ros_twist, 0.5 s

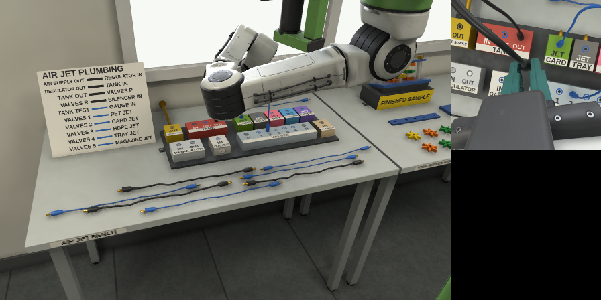R 798 27 211, 56 -3 -83, -2 -100 2, 15. Base. Camera -60 782 755, 63 -52 -57, -63 -78 2

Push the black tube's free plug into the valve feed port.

twist: {linear: {x: -0.094, y: -0.027, z: -0.186}, angular: {x: 0.03, y: -0.11, z: -0.16}}
gripper: {position: 0.000}
cmd_vel: {linear: {x: 0.000, y: 0.000}, angular: {z: 0.000}}
